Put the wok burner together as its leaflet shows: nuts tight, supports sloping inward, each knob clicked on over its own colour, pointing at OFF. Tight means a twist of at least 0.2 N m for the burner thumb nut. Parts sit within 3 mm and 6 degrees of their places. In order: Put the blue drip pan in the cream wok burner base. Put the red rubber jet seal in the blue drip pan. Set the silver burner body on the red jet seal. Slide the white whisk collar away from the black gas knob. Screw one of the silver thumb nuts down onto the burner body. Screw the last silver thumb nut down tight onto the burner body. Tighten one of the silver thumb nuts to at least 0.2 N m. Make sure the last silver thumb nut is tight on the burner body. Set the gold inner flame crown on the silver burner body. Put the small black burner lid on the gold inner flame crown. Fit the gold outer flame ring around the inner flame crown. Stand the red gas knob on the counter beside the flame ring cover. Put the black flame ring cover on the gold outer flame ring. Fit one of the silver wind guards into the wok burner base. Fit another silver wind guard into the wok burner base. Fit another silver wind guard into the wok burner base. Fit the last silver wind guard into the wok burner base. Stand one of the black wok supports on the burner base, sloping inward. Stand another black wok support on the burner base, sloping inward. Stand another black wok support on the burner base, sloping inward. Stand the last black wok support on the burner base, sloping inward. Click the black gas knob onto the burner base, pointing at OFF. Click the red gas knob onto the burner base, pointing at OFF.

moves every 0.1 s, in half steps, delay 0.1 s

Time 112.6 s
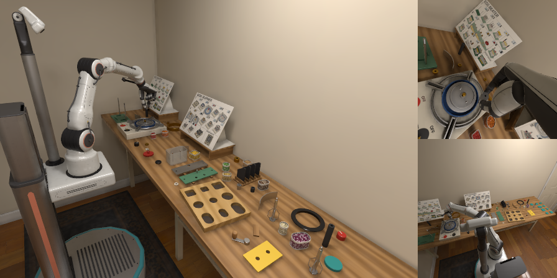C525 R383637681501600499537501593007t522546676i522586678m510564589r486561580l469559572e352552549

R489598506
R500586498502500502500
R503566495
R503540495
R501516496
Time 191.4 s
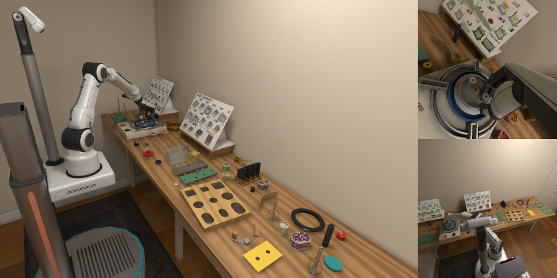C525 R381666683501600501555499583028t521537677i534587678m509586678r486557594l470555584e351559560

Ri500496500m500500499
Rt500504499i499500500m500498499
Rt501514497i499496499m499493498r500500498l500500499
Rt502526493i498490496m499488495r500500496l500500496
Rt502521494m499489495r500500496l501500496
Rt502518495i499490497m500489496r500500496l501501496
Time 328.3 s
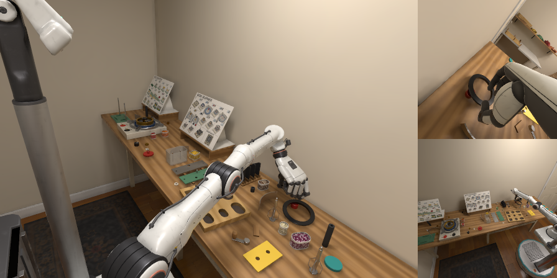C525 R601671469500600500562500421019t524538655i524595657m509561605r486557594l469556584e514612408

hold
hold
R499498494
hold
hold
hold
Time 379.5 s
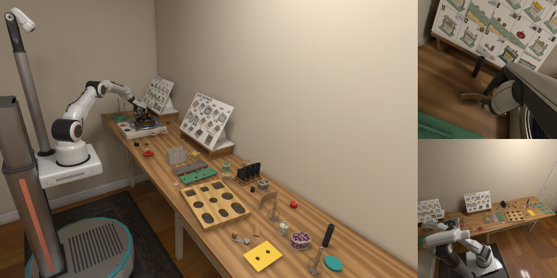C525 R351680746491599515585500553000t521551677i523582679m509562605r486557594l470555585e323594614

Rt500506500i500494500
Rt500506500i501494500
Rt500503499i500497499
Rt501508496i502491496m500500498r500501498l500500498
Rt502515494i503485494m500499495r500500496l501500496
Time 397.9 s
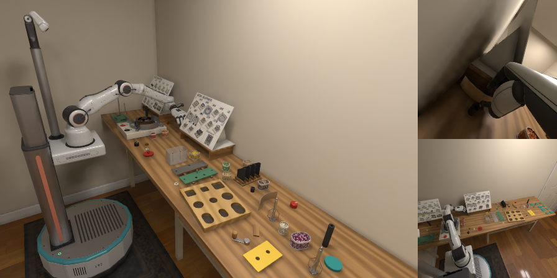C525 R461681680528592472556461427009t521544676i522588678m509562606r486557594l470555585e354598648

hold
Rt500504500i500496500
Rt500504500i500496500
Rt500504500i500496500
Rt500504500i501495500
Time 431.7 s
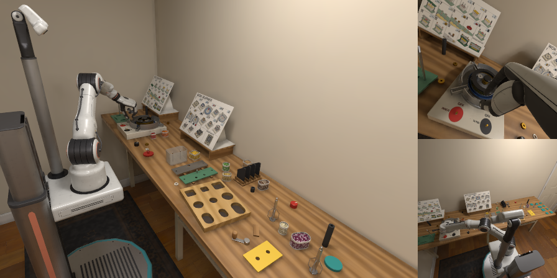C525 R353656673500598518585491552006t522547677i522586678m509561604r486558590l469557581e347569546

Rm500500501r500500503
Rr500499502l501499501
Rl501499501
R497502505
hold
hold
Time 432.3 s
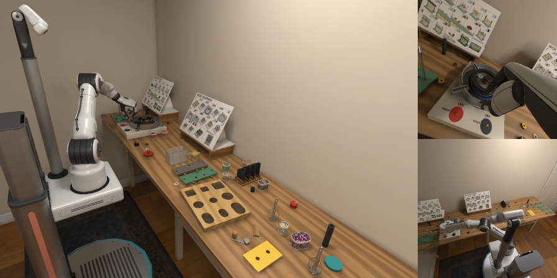C525 R353656673500598518585491552006t522547677i522586678m509561605r486557593l470556584e347570546

R498502502
hold
R502490500t500499499i500501500
R509470494
R531464478
R559480455
R578496439
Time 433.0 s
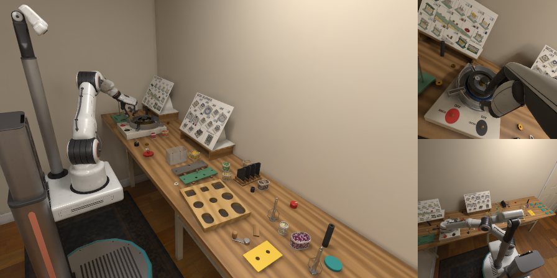C525 R357651671500598519585490552007t522546676i522587678m509561605r486557593l470556584e349566543

R583502434
R580502436498500500500
R578502439498500500500
R577500441
R578502441498500500500
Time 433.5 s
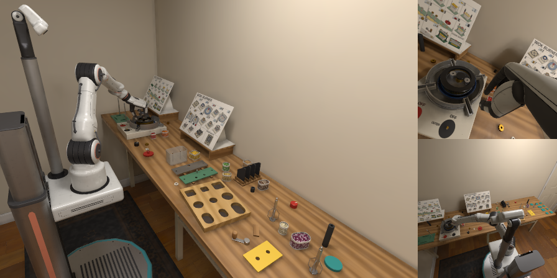C525 R379650653499598519585491552007t522546676i522587678m509562605r486557593l470556584e358554527

R582502440
R582502438
R579502434
R579502432498500500500
R581502434
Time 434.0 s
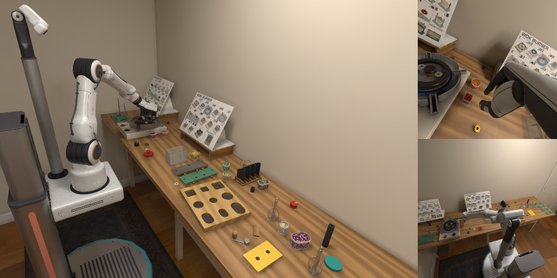C525 R402650636498598518585492553007t522546676i522587678m509562605r486557593l470556584e364547513

R582500438
R582500438
R580502438
R578506439
R578508437498500500500
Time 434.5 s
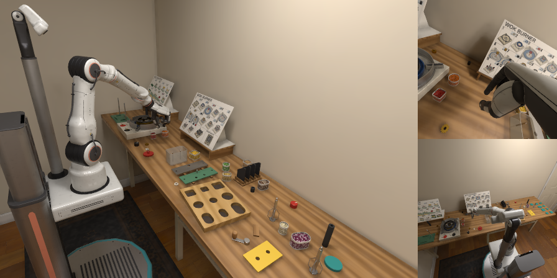C525 R425650618497598518584493553007t522546676i522587678m509562605r486557593l470556584e367544501

R578508439
R578506441
R577502441500500500500
R576496439
R578496439500500498500
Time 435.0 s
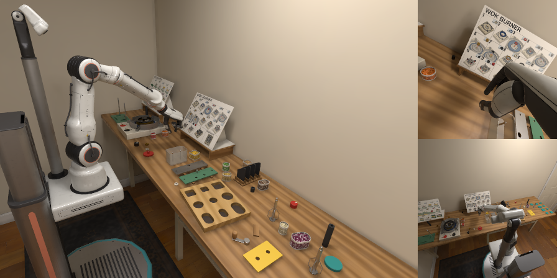C525 R448651600495598518584494554007t522546676i522587678m509562605r486557593l470556584e370544496

R580498438
R580502438
R580502438
R578500437
R577498435
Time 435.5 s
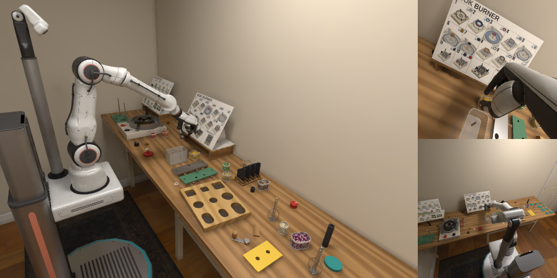C525 R471650582495598518584494554007t522546676i522587678m509562605r486557593l470556584e375544494

R579498434498500498500
R580504436
R578504439
R577500435
R579500434
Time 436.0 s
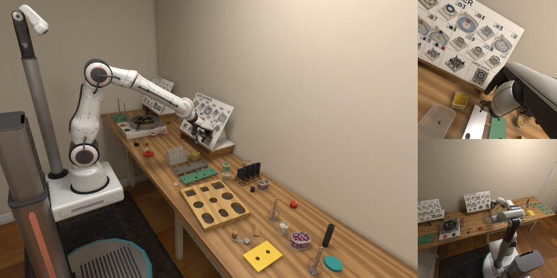C525 R494650564495598518584495555007t522546676i522587678m509562605r486557593l470556584e385546494

R582502436498500500500
R582504438
R582500438
R580498436
R579498434500500498500
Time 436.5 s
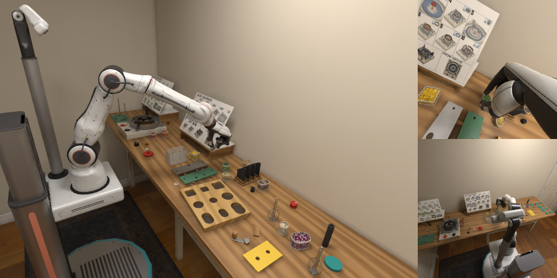C525 R517650546494598517583496555007t522546676i522587678m509562605r486557593l470556584e400552493

R577500435
R578500437
R578500439
R575502441
R563502448500500500500
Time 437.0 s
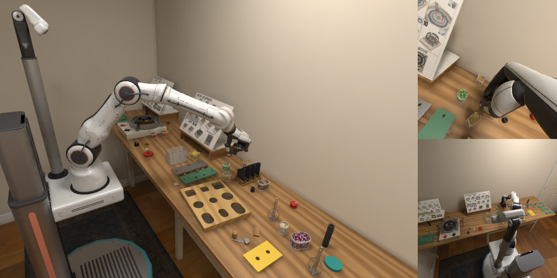C525 R540650528494598517583496556007t522546676i522587678m509562605r486557593l470556584e417562489

R548500461
R524498477
R507498493
hold
hold
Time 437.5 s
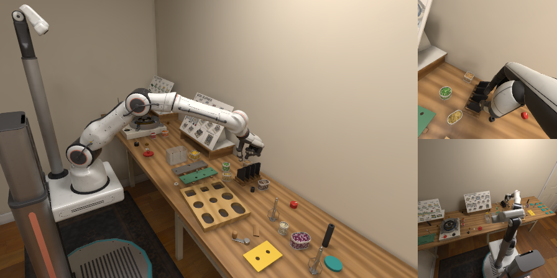C525 R551650519493598517583496556007t522546676i522587678m509562605r486557593l470556584e426571485

hold
R496512501500502498500
R498522498
R498524498498504500500
R498518498
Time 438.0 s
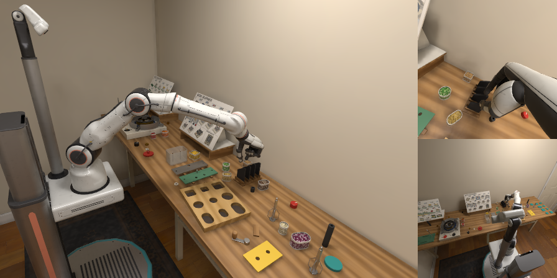C525 R552652519494598517583496555007t522546676i522587678m509562605r486557593l470556584e426571486

hold
R494502501
hold
hold
R496500503
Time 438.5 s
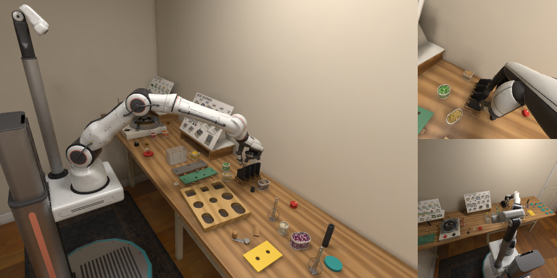C525 R552655519494598516584496554007t522546676i522587678m509562605r486557593l470556584e427571486

hold
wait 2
R494522501
R492544501
R492552501502500500500
R494544499
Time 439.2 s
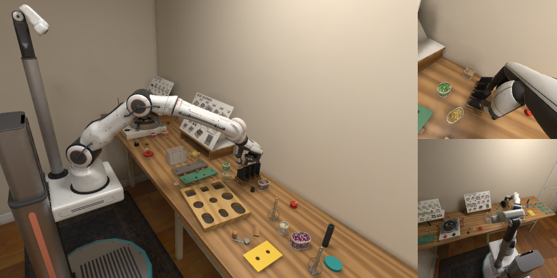C525 R552662519494598516584496554007t522546676i522587678m509562605r486557593l470556584e428573486

R494536499
R494532501
R496518503
hold
hold
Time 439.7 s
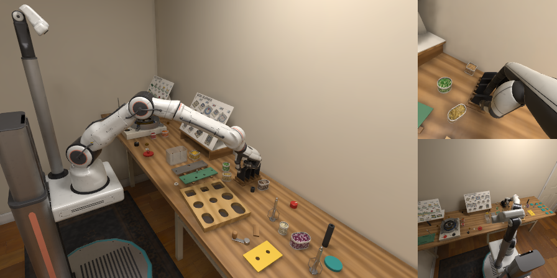C525 R551668519494598517584496554007t522546676i522587678m509562605r486557593l470556584e429574486

hold
Rt500502501i500499501
Rt500504501i500497501
Rt499505500i500496500
Rt499506500i500494500
Rt500506500i501494500
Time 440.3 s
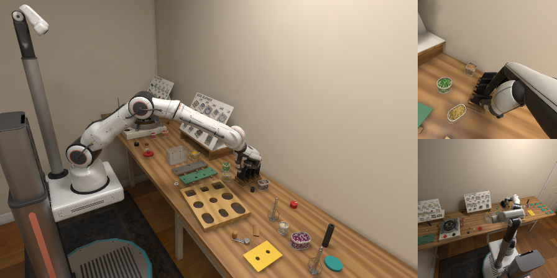C525 R551668519494598517584496554002t522549677i522584678m509561605r486557593l470556584e429574486

Rt500505500i501494500
Rt500501500
Rt501507497i501493497m500500499r500500499l500500499
Rt501514495i502487495m500500496r500500496l500500496
Rt502519493i503483493m500500495r500500496l501501496
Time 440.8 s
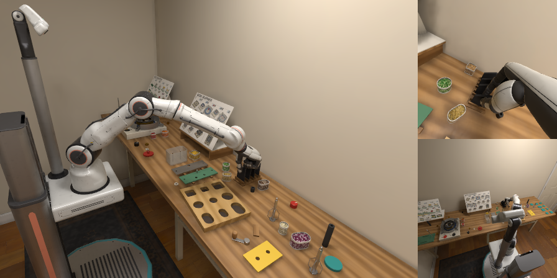C525 R551668519494598517584496554000t521553677i523578679m509561605r486557593l470556584e429574486

Rm500500495r500500496l501501496
Rm500500495r500500496l501501497
Rm500500496r500501496l501501497
Rm500500496r500501496l500501497
Rm500500496r500501496l500501497
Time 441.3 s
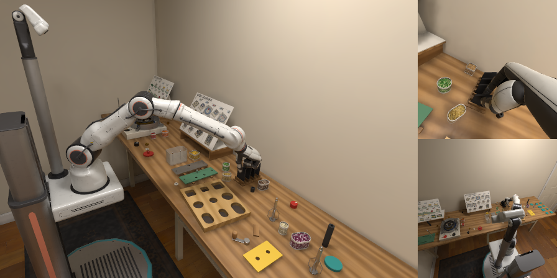C525 R551668519494598517584496554000t521555676i523578678m509562597r486557586l470557578e429574486

Rm500500496r499501496l500501497
Rm500500496r499501497l500501497
R494498501
R494496499m500501497r500502498
hold
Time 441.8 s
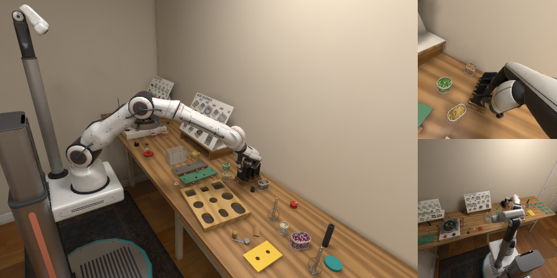C525 R551668519494598517584496554000t521555676i523578678m509562591r486558581l469559573e429574486

hold
Rm500501499r499502499
hold
R496486501t503525491i504475490m500500501
R498462500t504529488i505471487m500500501
R498434500t504530488
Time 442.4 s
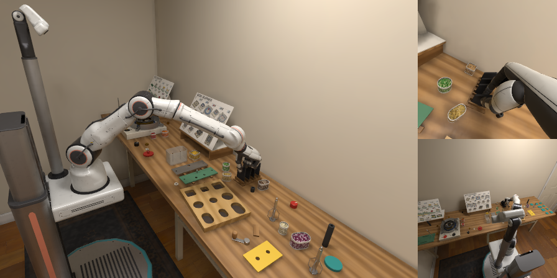C525 R551667518494598517584496554000t521555676i523578678m509564589r485561579l469559573e429574486

R496414501m500500499
R493404503i505471487
R488398510
R470408524500504500500
R443426545500508500500
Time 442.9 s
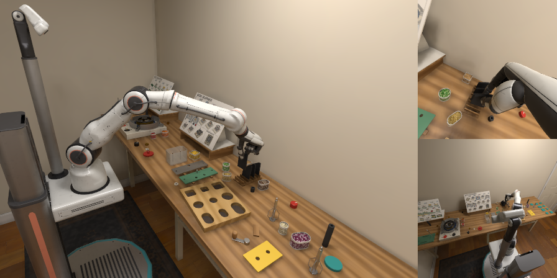C525 R551645519494598517584496554000t521556676i525578678m509564589r485561579l469559573e424568486

R422456561498508500500
R413482567498508500500
R413496567500510502500
R410500565500510502500
R408498566498510502500
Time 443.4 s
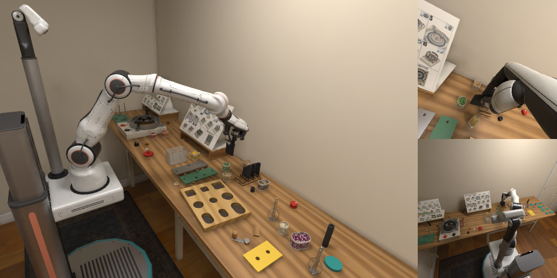C525 R532634534496598518589495546000t521556676i525578678m509564589r485561579l469559573e404554490

R407496566498510500500
R407496568500510500500t505530488i503470486
R407498570500510502500
R409500570498510502500
R411500569498510502500
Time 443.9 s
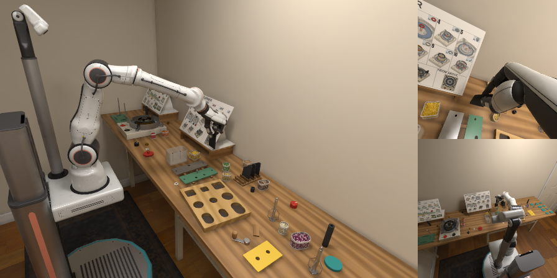C525 R508634552499598518593495537000t522556676i526578678m509564589r485561579l469559573e383546492

R409500570500510502500
R408500566500510502500
R405500569498512502500t506529488i503470486
R407500570498512502500
R410502572500510502500
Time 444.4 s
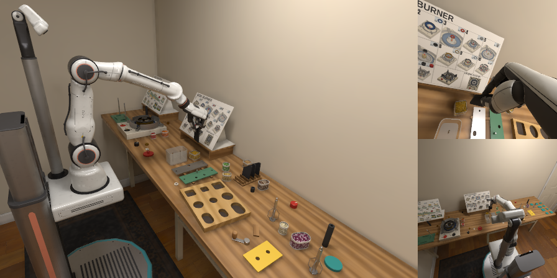C525 R484634570501598518596495527000t521556676i525578678m509564589r485561579l469559573e370543490

R412506571500510502500
R412506571498510502500
R409508570499510504500
R409506570501510504500
R409504570500510502500
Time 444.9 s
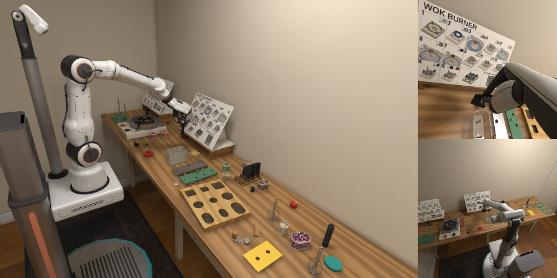C525 R461634589503598518598494517000t522556676i523578678m509564589r485561579l469559573e366543491

R411502569498510502500
R413504569498510502500
R412504571501510504500
R407504570501510504500
R409504568498510502500
